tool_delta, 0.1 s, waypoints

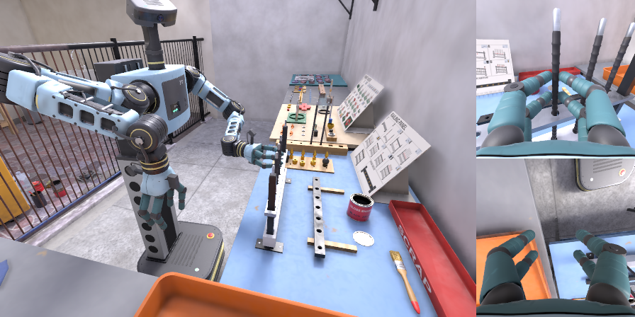R -195 396 456, 0 100 1, 38 0 92, 59, tips 19 -38 131, 19 37 131, -19 37 131, -19 -37 131. L 132 400 732, 82 1 -58, -58 -2 -82, 7, tips 19 12 130, 19 -12 131, -19 -12 131, -19 11 132. Base. Camera 618, -1 47 88, 100 3 0

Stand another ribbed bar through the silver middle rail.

R500500499501500498501t500500500i500500500m500500500r500500500 L501500500500500500505t500503500i500497500m500497500r500503500 B499500501
